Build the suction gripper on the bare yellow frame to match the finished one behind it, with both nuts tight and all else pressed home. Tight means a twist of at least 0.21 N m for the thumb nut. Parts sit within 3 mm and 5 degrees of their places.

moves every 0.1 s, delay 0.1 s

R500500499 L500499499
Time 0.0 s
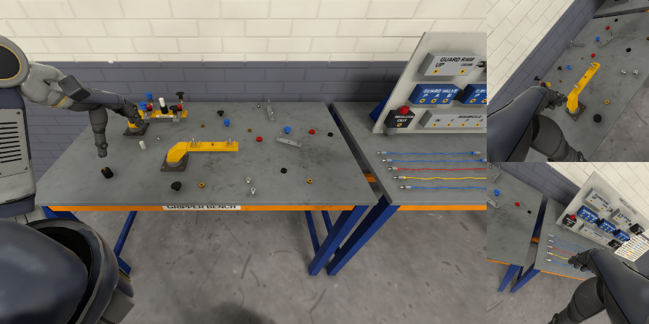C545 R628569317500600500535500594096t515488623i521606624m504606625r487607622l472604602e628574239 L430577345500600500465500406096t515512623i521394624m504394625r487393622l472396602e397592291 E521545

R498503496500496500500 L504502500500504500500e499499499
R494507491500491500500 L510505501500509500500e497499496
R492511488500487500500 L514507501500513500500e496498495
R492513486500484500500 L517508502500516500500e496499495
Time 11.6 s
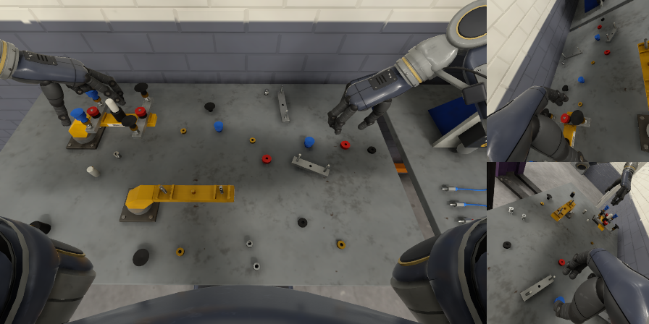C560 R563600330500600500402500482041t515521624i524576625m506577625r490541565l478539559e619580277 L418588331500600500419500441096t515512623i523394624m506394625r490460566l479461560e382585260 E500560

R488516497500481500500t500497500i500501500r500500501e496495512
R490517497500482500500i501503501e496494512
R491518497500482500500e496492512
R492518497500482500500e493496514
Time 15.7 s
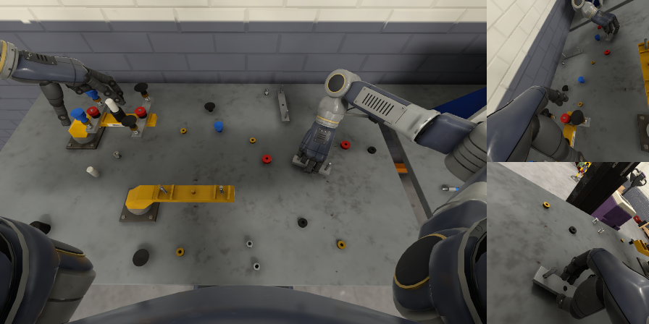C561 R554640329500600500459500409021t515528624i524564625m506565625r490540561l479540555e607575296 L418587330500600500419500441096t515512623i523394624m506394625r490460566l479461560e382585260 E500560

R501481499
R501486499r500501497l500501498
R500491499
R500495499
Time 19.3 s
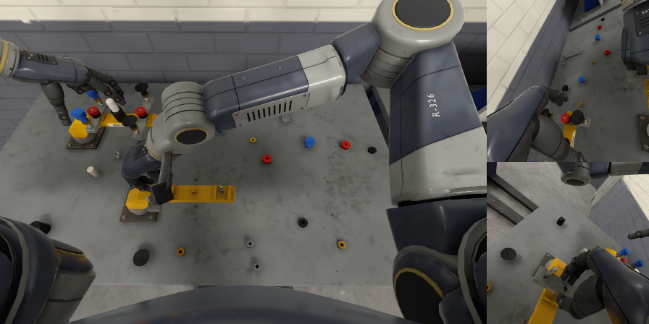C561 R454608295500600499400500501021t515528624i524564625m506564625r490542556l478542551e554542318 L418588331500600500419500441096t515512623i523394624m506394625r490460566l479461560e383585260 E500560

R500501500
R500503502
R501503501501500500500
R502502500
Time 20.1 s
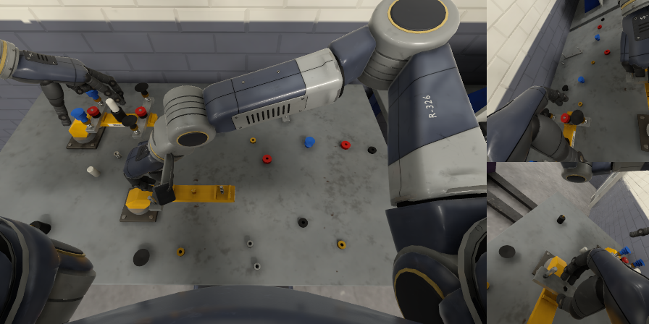C560 R454610296500600500400500501021t515528624i524564625m506564625r490542556l478542551e554543319 L418588331500600500419500441096t515512623i523394624m506394625r490460566l479461560e383585261 E500560

R501501498
R501502498
R502503498
R502503498
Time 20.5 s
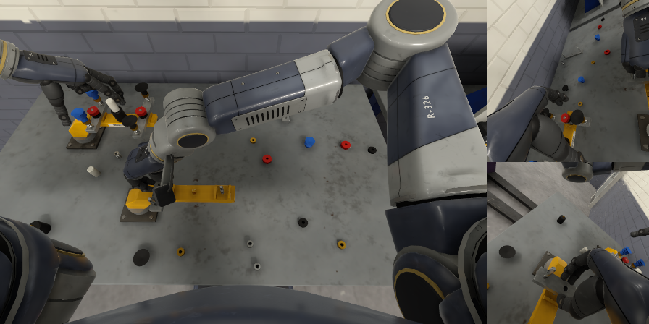C560 R454611295500600501400500501021t515528624i524564625m506565625r490542556l478542551e553543319 L418588331500600500419500441096t515512623i523394624m506394625r490460566l479461560e383585260 E500560

R502502498
hold
hold
hold
Le497494496
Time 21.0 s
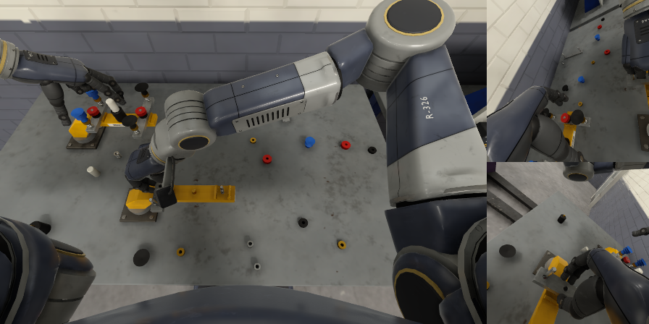C561 R454612295500600501400500501021t514528624i524564625m506565625r490542556l478542551e553543319 L418588331500600500419500441096t515512623i523394624m506394625r490460566l479461560e383585260 E500560

Le491482489
Le487473483
Le487468482
Le490468485
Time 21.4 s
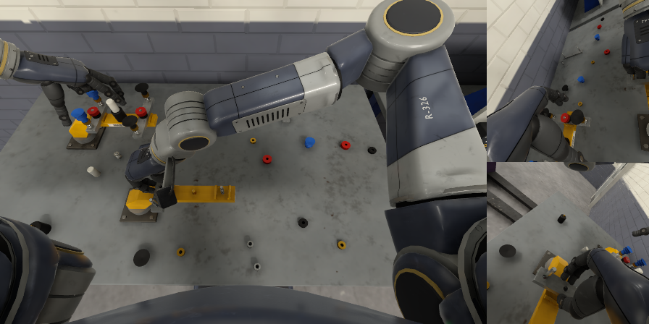C561 R454612295500600501400500501021t514528624i524564625m506565625r490542556l478542551e553544319 L418588331500600500419500441096t515512623i523394624m506394625r490460566l479461560e378575254 E500560

Le492467485
Le495473489
hold
hold
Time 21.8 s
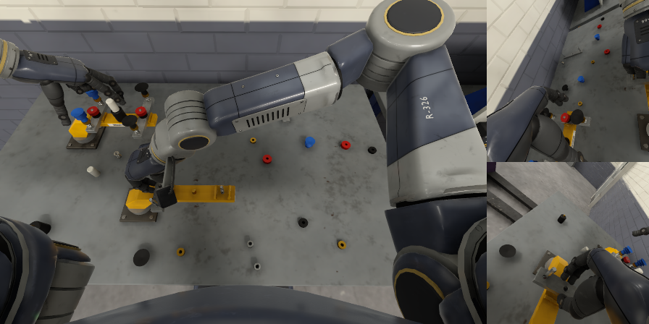C561 R454612295500600501400500501021t514529624i524564625m506565625r490542556l478542551e553543319 L418588331500600500419500441096t515512623i523394624m506394625r490460566l479461560e376564249 E500560

hold
R502505498
R502511498
R502512499
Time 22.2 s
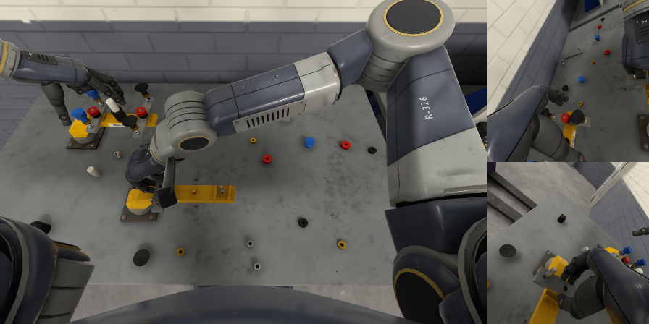C561 R454613295500600501400500501021t514529624i524564625m506565625r490542556l478542551e553544319 L418588331500600500419500441096t515512623i523394624m506394625r490460566l479461560e376564249 E500560

R502511499e496504500
R502508499
R502506499t502512497i500494499m500494498
R502504499t500504499i500498499m500498499
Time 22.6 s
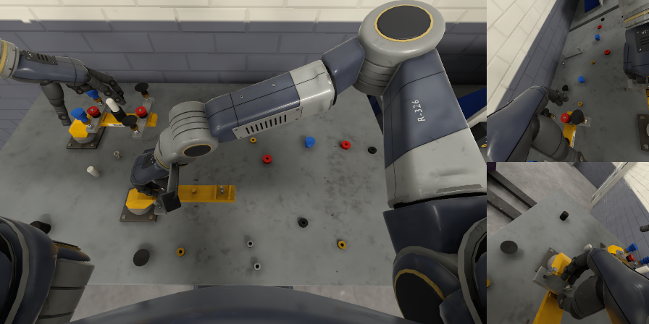C560 R454617296500600500400500500021t514529624i524564625m506565625r490542556l478542551e553546319 L418587331500600500419500441096t515512623i523394624m506394625r490460566l479461560e376564249 E500560

R502503499t500499500i500501500m500501500 L503499499t500496501i501507501m500504500
Rt500498500i499502500m500502500 L512500499500501500500t500488501i501515501m500512500
R502499498t500497500i500503500m500503500 L523502499500502500500t500489501i500514501m500512500e501499508
R502487498t500496500i500504500m500504500 L535509500500502500500t500487500i500511500m500512500e502500513
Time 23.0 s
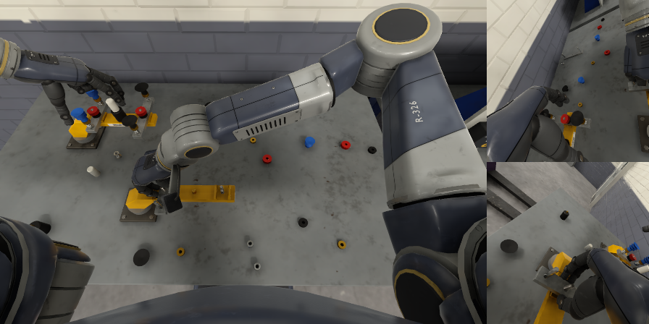C560 R454618296500600500400500501024t514527624i524566625m506567625r490542556l478542551e552546319 L420588331500600500419500441092t515507624i524402626m506399625r490460566l479461560e376564250 E500560

R504473498t500493500i500508500m500507500r500500503l500499504 L545516500500503500500t500488500i500511500m500512500e503503517
R515464497500501500500t501494500r500499504l500499503 L549520499500504500500t500487500i500511500m500512500e504506520
R528463495500502500500r500498507l501498506 L550520499501504500500t500487500i500510500m500512500e506507523
R541475493500502500500i500501500m500501500r500499504l500500503 L550520499501503500500t500496500i500505500m500505500e507506525
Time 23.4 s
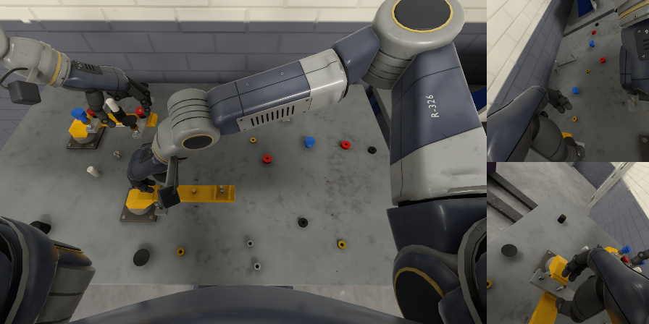C561 R458607295500600500400500502039t515520624i524574625m506574625r490542559l478541554e560538318 L440595331500600499416499446057t515490624i524419626m506416625r490460566l479461560e378566259 E500560

R550490492500502500500r500500504l500501503 L549520500500503500500t500497500i500503500m500505500e509504529
R554501492500502500500r500500502l500500502 L549520500500503500500t500501500m500501500e511505531
R554506493499502500500r500500502 L549520500501504500500t500493499i500505499m500504499r500500499l500500499e514506533
R554508492499502499500r500500502 L549520499501504500500t500498500i500500499m500501500r500500501e516504534
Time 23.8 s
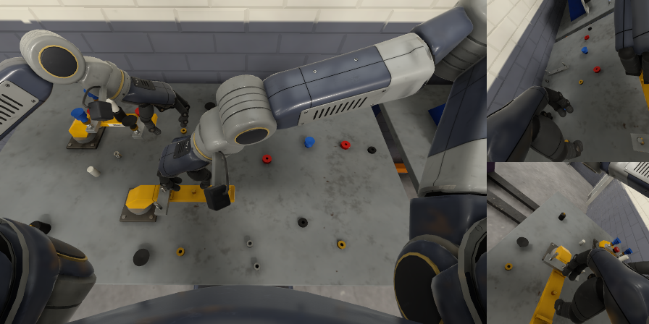C560 R479603292499600501400499505040t515519624i524575625m506575625r490541564l478540558e582536312 L461604332499600499413499450048t515486624i524424626m506422625r490460566l479461560e382568273 E500560

R554509491500502499500r500500502l501500501 L548520499501504500500t500493499i500503499m500504499r500500499
R554509491500502500500l501500501e558516464 L548520500501503499500t500501500i500498500m501500500r500500501l501500500
R554509492500502500500r500499501e560526455 L549520500500503499500
R553510492500502499500l500499501 L549520500500503500500i500498501
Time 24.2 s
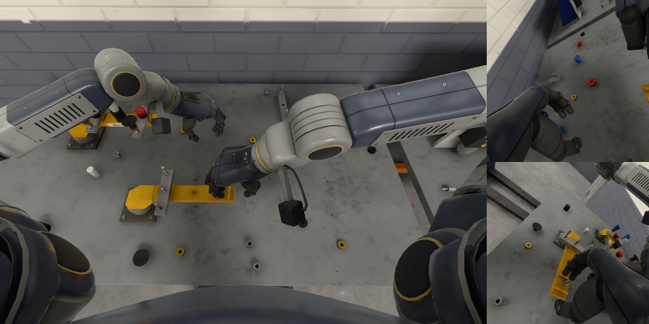C561 R503607290499600500400499508040t515519624i524575625m506575625r490541566l479540559e608542296 L482614333500600500411500455041t515481624i524425625m506425625r490460566l479461559e392570288 E500560

R553512492500502499500 L548520500501504500500
R551516492 L548519500501504499500e535508530
R549520492499502500500 L548519500501503499500e538507528
R544527493500502499500 L546520500501503500500e540509525
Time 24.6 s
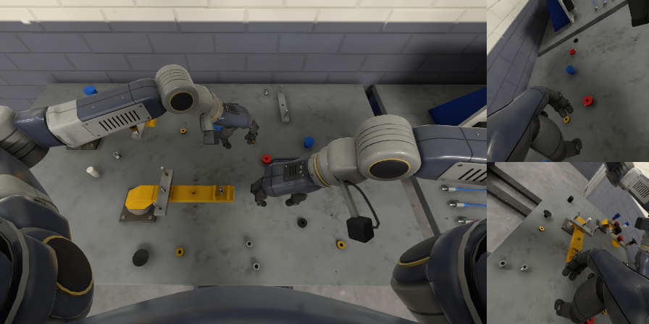C561 R525613287499600500401499511040t515519624i524575625m506575625r490540566l478539560e627551264 L503623334500600500408500460044t515483624i524424626m507424625r490460566l479461559e406574302 E500560

R539534495500502499500 L541520500500503500500e538510520
R529541497500502499500 L528519500500502500500
R519543497500502499500e500518479 L515517500501501499500e510506504
R509536498e499515494 L505510500501501499500e505508500
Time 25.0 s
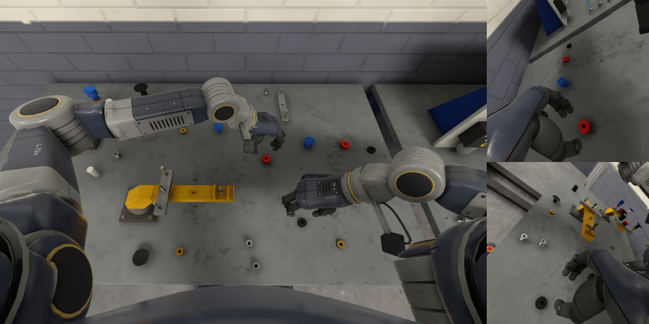C560 R540629286499600500401499515040t515519624i524575625m506575625r490540566l478539560e629560245 L518631334499600500407499464044t515483624i524424626m507424625r490460566l479461559e418577309 E500560

R503525499e499512500 Le501506499
R500513499e500507503
Re501502501
hold
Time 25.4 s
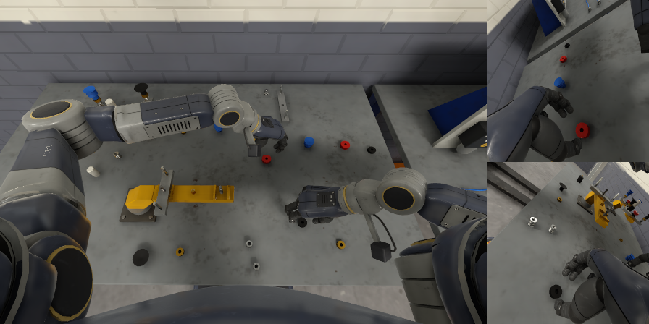C560 R542639285500600500401500515040t515519624i524575625m506575625r490540566l478539560e630563245 L519633335500600500407500464044t515483624i524424626m507424625r490460566l479461559e419579308 E500560

hold
hold
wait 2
R498499500 L498499499
hold
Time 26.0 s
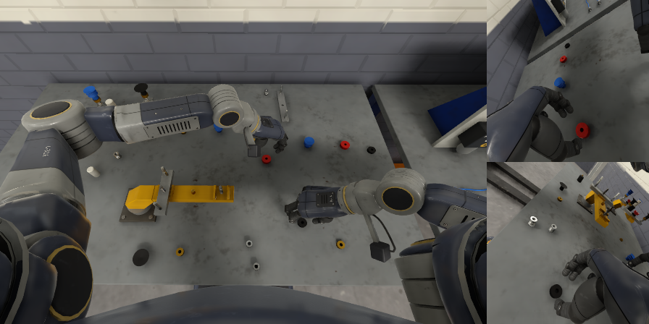C560 R542639286500600500401500515040t515519624i524575625m506575625r490540566l478539560e630563245 L519633335500600500407500464044t515483624i524424626m507424625r490460566l479461559e418579308 E500560

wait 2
Rt500499501i500502501m500499500
Rt500492502i499509502m499491497
Rt500482501i496518501m499477480
Rt500476500i493524499m500471460
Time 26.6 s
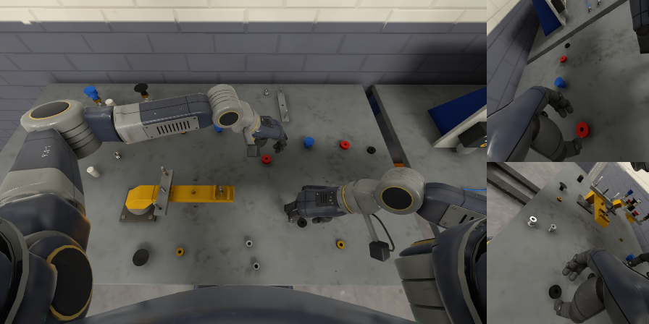C560 R542639286500600500401500515043t515517625i523578626m506572625r490540566l478539560e630563245 L519633335500600500407500464044t515483624i524424626m507424625r490460566l479461559e418579308 E500560

Rt500477498i494522497m501480455
Rt500485497i495513497m501492471
Rm501498491
Rm500500497
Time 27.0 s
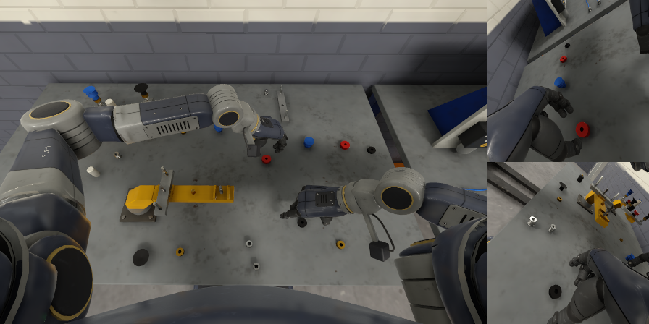C560 R542639286500600500401500515070t515489623i516605624m506543576r490540566l478539560e630563245 L519633335500600500407500464044t515483624i524424626m507424625r490460566l479461559e418579308 E500560

hold
hold
Rm500500499
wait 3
Rt500502501i500499500 L500501499
R499501499t500515501i500491501 L500507499
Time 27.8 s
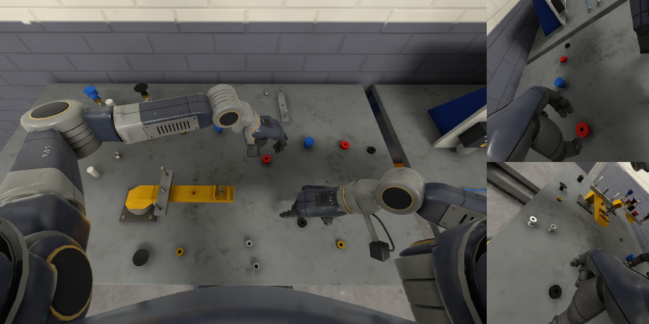C560 R542639286500600500401500515071t515488623i515604624m506543574r490540566l478539560e630563245 L519633335500600500407500464044t515483624i524424626m507424625r490460566l479461559e418579308 E500560

R499502499t500517500i500488501 L500515500
R500503499t500513498i500491499 L500519500
R500504499t500508493i500496498 L500519500
R500505499t501511486i500493489 L499516499e502506499
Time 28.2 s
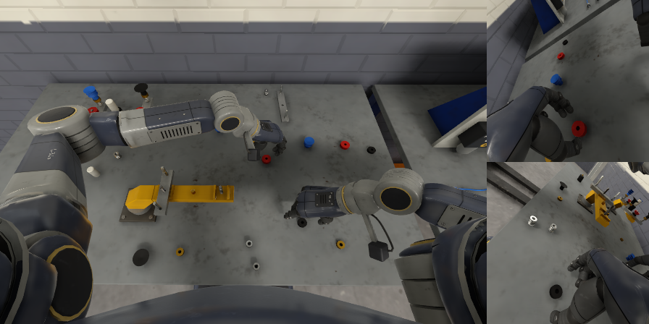C560 R542640286500600500401500515047t515505623i515590626m506543574r490540566l478539560e629564245 L519640335500600500407500464044t515483624i524424626m507424625r490460566l479461559e419583307 E500560

R499506499t501510485i501489482 L499511499t500496501i500505500m500503501
R499507499t501511489i501490484 L499505500t500488501i500513500m500511501
R500507499t500504495i501492491 L499503499t500488500i500513500m500512500
R500507499t500503498i500496498 Lt500487500m500513500
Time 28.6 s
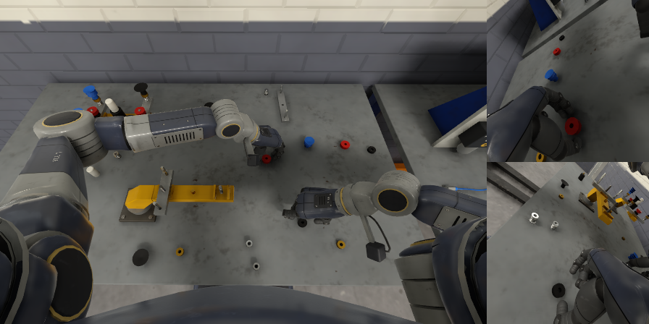C560 R542642286500600500401500515028t516518607i516578608m506543574r490540566l478539560e629566245 L519644335500600500407500464030t515476625i524432626m507430626r490460566l479461559e420584307 E500560

R499507499500501500500i500499500 Lt500500499i500501499m500506499
R499508499t500504499i500498499m500500499r500500499l501500499 Lt500497499i499504499m499501499
R500509499t500502500i500499500m500501500l501500500 Lt501492498i499506499m499502498r500500498l500500499
R500509499t500501500i500497499m500500499l501500500 L500500499i499504499r500500497l500500497
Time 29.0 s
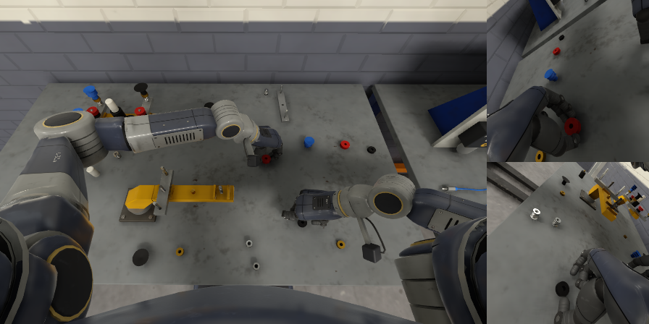C560 R542645286500600500401500516025t516520606i516575607m506543574r490540566l478539559e629568246 L519644335500600500407500464024t515475625i524435625m507436626r490460566l479461559e419584307 E500560

R499509499t500501501i500497501m500500501
R499506499t501509500i501490500 Li499504499r500500497
R499503499i501489501 Lm500503499r500500497l501499498
R499501499501500500500t501510500i501489500
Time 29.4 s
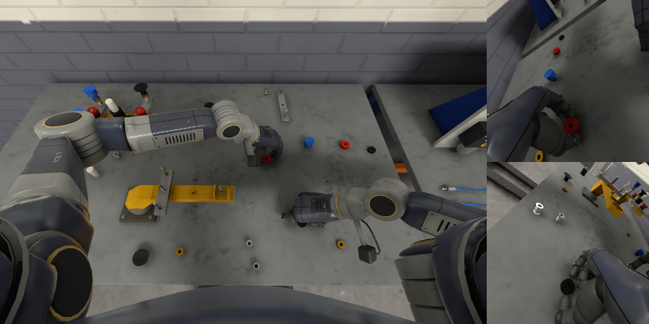C560 R542649286500600500401500516019t516523607i517570608m506544574r490540566l479539559e629570246 L519644335500600500407500464023t515473625i524435626m506435625r490460563l479461557e420584307 E500560

Rt501504500i500500501 L499499499i500505499r500500497l500499498
Rt500497499i500499499m500500499 L499496499t500492498l500500498
Rt501499498i501497498m500500497r500500497l500500498 L499493499r500499498l500500498
Rt500499498 L499487499r500499498l500499498
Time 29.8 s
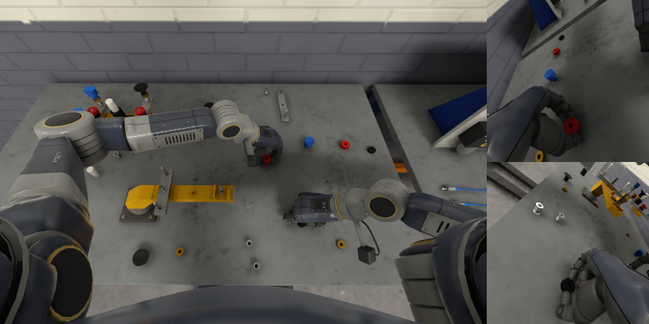C560 R542649286500600501401500516012t517527606i518564608m506544574r490540566l479539559e629570245 L519643335500600500407500464023t515473625i524436626m506435625r490460560l479460554e419583307 E500560

Rt501503499i501495499m500500497r500500497l501500497 L499483499
Rt500504499m500500497r500500497l501501497 L499481499m500504499r500499499
Rm500500497 L500482499i499505499r500499499
R500498499i500495499m500500497r500500497l500500498 L500486499t501491498
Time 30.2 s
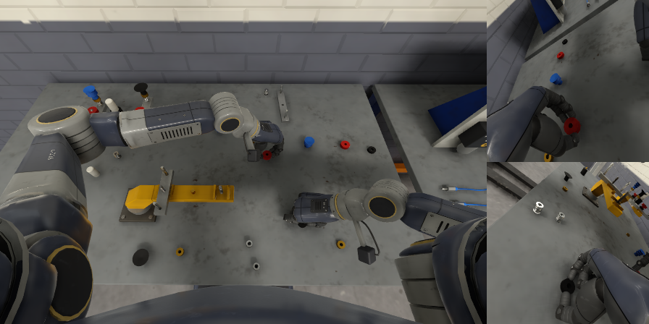C560 R542650286500600501401500516010t517528606i518562607m506544571r490540562l479539556e629570245 L519637335500600500407500464023t515473625i524436626m506435625r490459558l478459552e419581308 E500560

R499496499m500500497r500501497l500500498 L499491499e500493502
R499493499m500500497l500500498 L499495499
R499490499
R499486499m500500497r500501498l500501498
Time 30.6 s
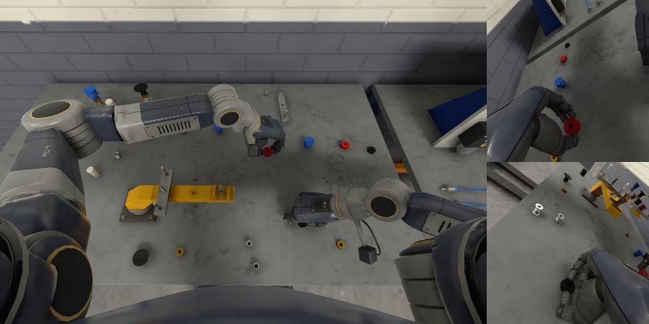C560 R542648285500600500401500516010t517528606i518563608m506544567r490540559l479540553e629570245 L519633335500600500407500464023t515473625i524436626m506435626r490458557l478459552e419578308 E500560

R499484499
R499484499
R499485499m500501498r500501499l500501499
R499489499
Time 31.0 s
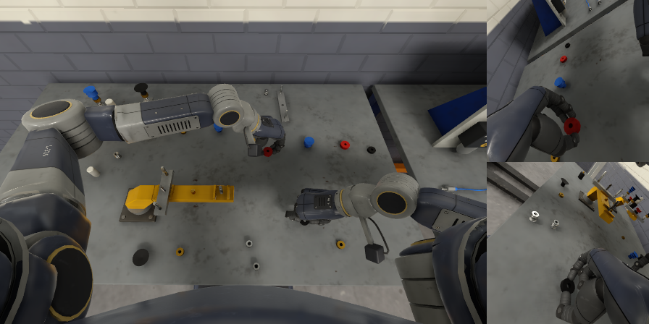C560 R542641286500600501401500516010t517528606i518563608m506544564r490541557l478541551e629565244 L519633335500600500407500464023t515473625i524436626m506435626r490458557l478459552e419578308 E500560

R500493499
Rr499501499
hold
Li499506498r499499499l500500499
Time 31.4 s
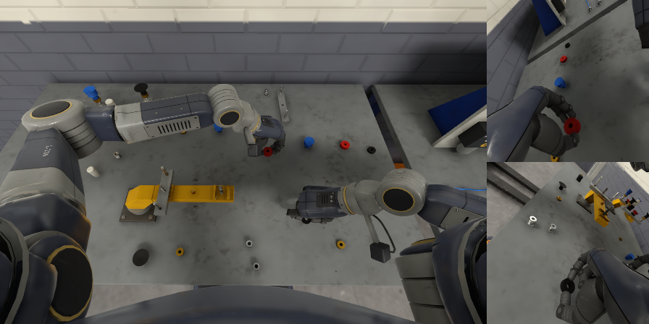C560 R542639286500600500401500516010t517528606i518563608m506545562r490543556l478542551e630564244 L519633335500600500407500464023t515473625i524436626m506435626r490458557l478459552e419578308 E500560

hold
hold
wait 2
R499500498
hold
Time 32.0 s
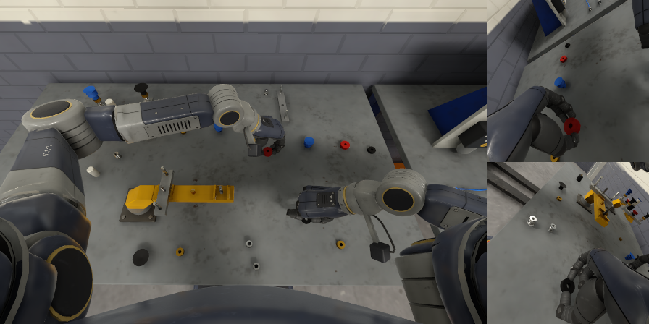C560 R542639286500600501401500516010t517528606i518563608m506545562r489543556l478542551e630564244 L519633335500600500407500464022t515473625i524436626m506435626r489457557l478459551e419578308 E500560

hold
hold
R497485500500496500500e501490508 L488491497500499500500
R493470501500493500500e501482515 L475483495500498500500
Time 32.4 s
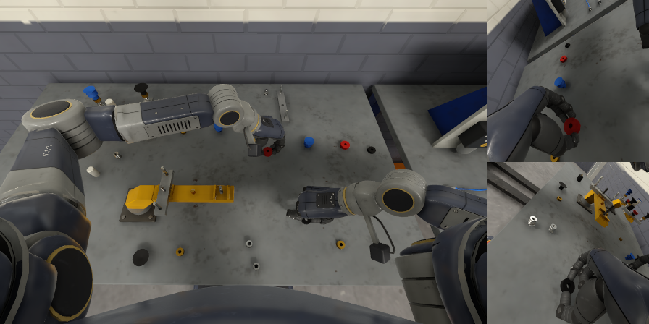C560 R541636286500600501401500514010t517528606i518563608m506545562r489543556l478542551e629562245 L517632335500600500407500464022t515473625i524436626m506435626r489457557l478459551e417578308 E500560

R481463502500490500500 L461481494500497500500
R468462503500488501500 L452482492500497500500
R458468505500487501500e488493569 L448482491500498500500e457492470
R451476506500487500500e477493582 L448482492499498500500e459489467
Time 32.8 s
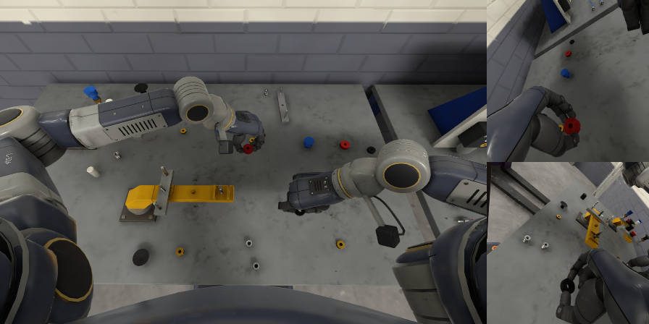C560 R530621287499600501400499497010t517528606i518563608m506545562r489543556l478542551e627557264 L499624332500600501408500460022t515473625i524436626m506435626r489457557l478459551e400575297 E500560

R447484507500487500500e466497584 L448483492499497500500e462490463
R446488507500487501500e457500576 L448483492500497500500e465493459
R446488506500487501500e451500566 L448482491500498500500e469495456
R446487505500487501500e446500556 L448481490500498500500e473494454
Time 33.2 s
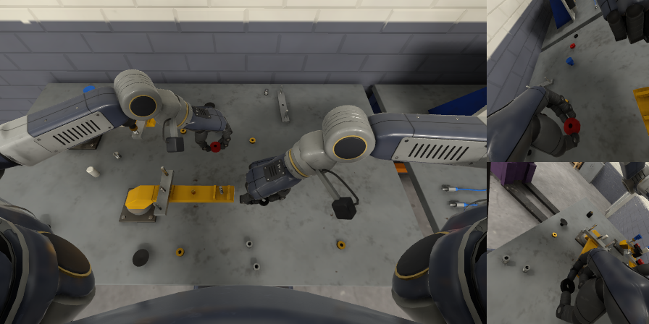C561 R507615290499600500403499477010t517528606i518563608m506545562r489543556l478542551e609555297 L476616328501600501410501456022t515473625i524436626m506435626r489457557l478459551e385571278 E500560

R446488505500488501500e444502547 L449482490499497501500e478493456
R447489505500488501500e443503537 L449482491499497501500e483497456
R447488506500487501500e442504531 L450482492500498500500e488498458
R448488506500487501500e442504524 L450482492500498500500e490498458
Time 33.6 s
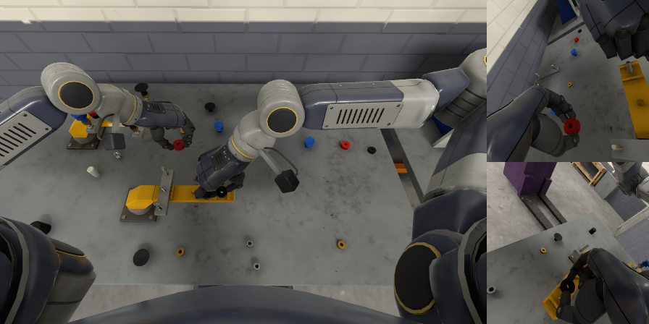C560 R483610293499600499409498459010t517528606i518563608m506545562r489543556l478542551e583556315 L454609324500600501412501452022t515473625i524436626m506435626r489457557l478459551e378570258 E500560

R448488506500487501500e442504518 L450481492499497500500e493496462
R449489506500487501500e443505512 L450481491499497500500e496495466
R452498506500488501500e445510507 L450482492500497501500t502491497i498506498m500504498r500500499
R459508505501489501500e451513502 L450482492500497501500
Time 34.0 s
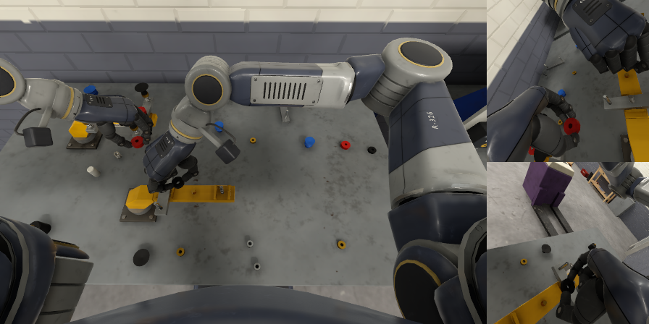C560 R461607295498600498418498442010t517528606i518563608m506545562r489543556l478542551e558559320 L432601320501600501414501449022t515473624i524436626m506435625r489457556l478459551e376568241 E500560

R474516503501492501500e469513500 L450482492499497500500
R490520501500495501500e486512499 L450482492499497500500
R499512500t500502499i501494497 L451481492500498501500
L451480492500498501500
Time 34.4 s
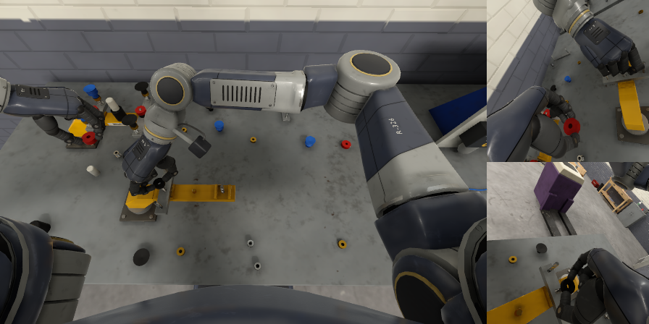C560 R454613296498600498424497435010t517528607i518563608m506545562r489543556l478542551e550563320 L410593316501600501416501445022t515474624i523437625m506436625r490457556l478459551e377566232 E500560

R502501499501500501500 L452483491499497500500e500492493
L454486491499497500500e500491494
L465495494500498501500e500495497
L480503496
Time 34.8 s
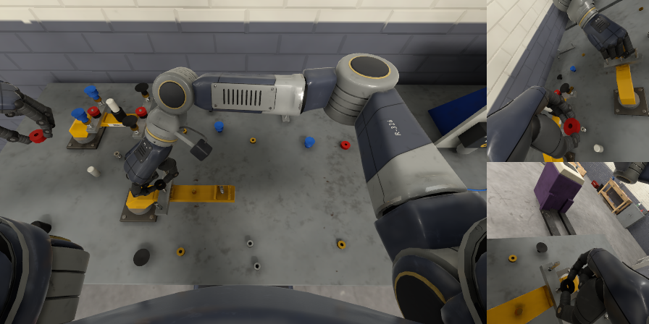C560 R454614296497600498424497435010t517528607i518562608m506545562r489543556l478542551e550563320 L392588313501600500418501442022t515474624i523437625m506436625r490457556l478459551e377564230 E500560

L492504498
Lt500491498i500505499l500499500
L502500499
hold
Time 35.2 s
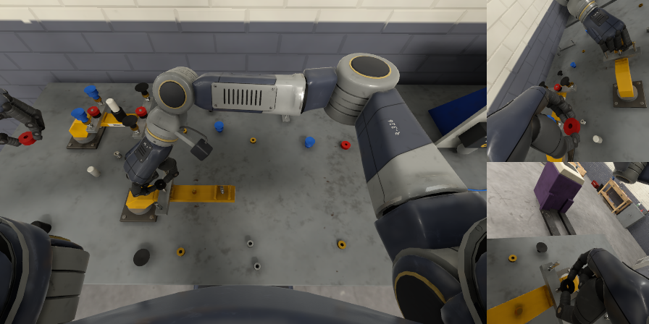C560 R454613296497600498424497435010t517528607i518562608m506545562r489543556l478542551e550563320 L388589313500600500419500442022t515473624i524437625m506436625r490457556l478458551e377564230 E500560

hold
hold
L502499499
R502499499 L503499499
hold
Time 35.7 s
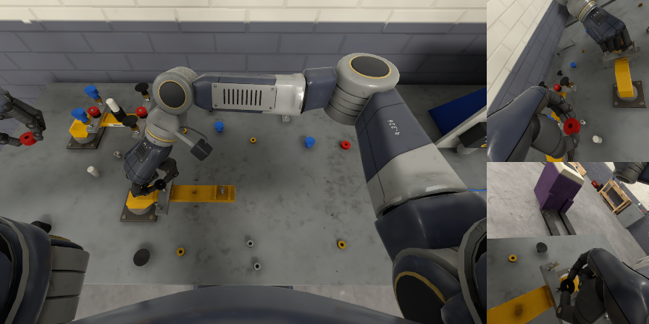C560 R454613296497600498424497435010t517528607i518562608m506545562r489543556l478542551e550563320 L389589313500600500419500442022t515473624i524437626m506436625r490457556l478458551e377564230 E500560

hold
hold
R501502499
R501504499
R501504499
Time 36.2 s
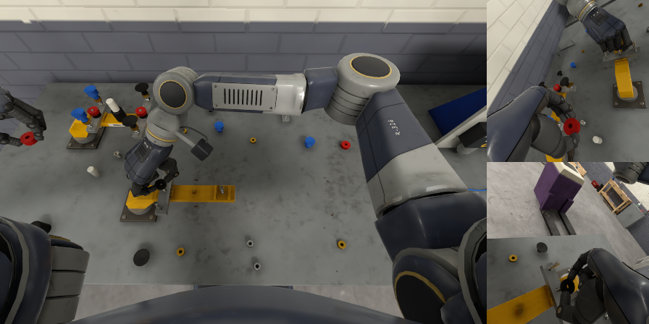C560 R454614296497600498424497435010t517528607i518562608m506545562r489543556l478542551e550563320 L389589313500600500419500442022t515473624i524437626m506436625r490457556l478458551e377564230 E500560

R501502499
R501502499
hold
R501501499
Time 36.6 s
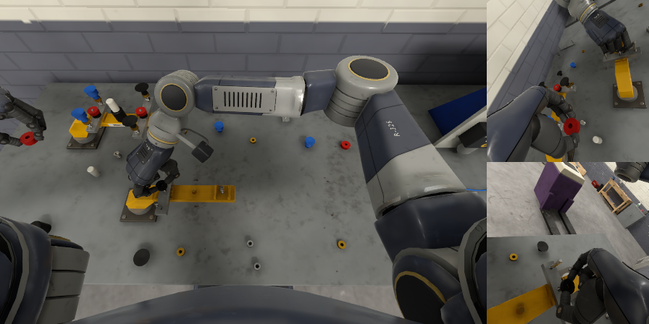C560 R454615297497600498424497435010t517528607i518562608m506545562r489543556l478542551e550564320 L389589313500600500419500442022t515473624i524437626m506436625r490457556l478458551e377564230 E500560

R501501498
R501502498
R501503499
R501503499
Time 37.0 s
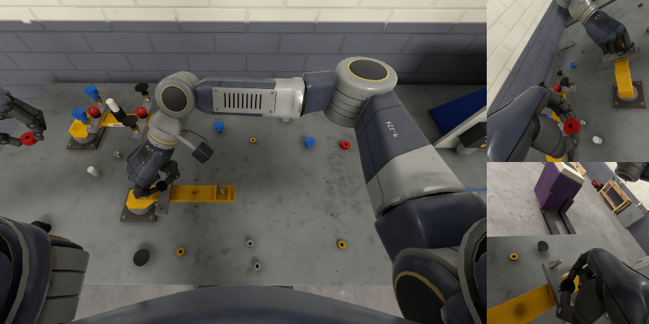C560 R454616296497600498424497435010t517528607i518562607m506545562r489543556l478542551e550565320 L389589313500600500419500442022t515473624i524437626m506436625r490457556l478458551e377564230 E500560

R502504499
hold
hold
hold
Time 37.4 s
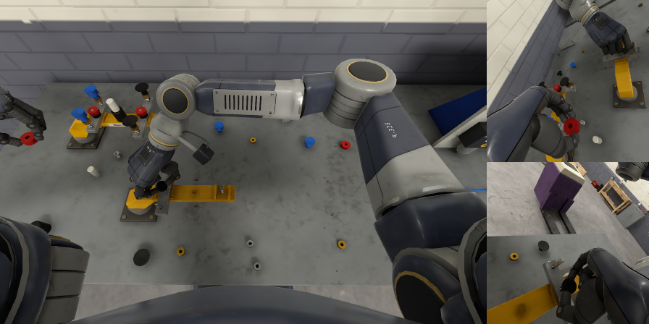C560 R454617296497600498424497435010t517529607i518562607m506545562r489543556l478542551e550565320 L389589313500600500419500442022t515473624i524437626m506436625r490457556l478458551e377564230 E500560

R502500499
R502501499
R502504499
R502508499
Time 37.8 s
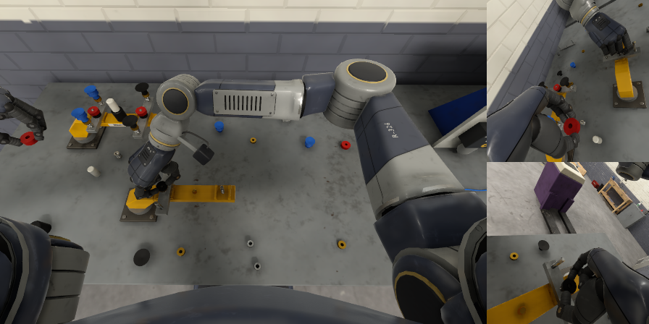C560 R454617296497600498424497435010t517529607i518562607m506545562r489543556l478542551e550565320 L389589313500600500419500442022t515473624i524437626m506436625r490457556l478458551e377564230 E500560

R502510499
R502508499i501496499
R502505499t500501500i500498500
Rt500499500i500501500 L504499498
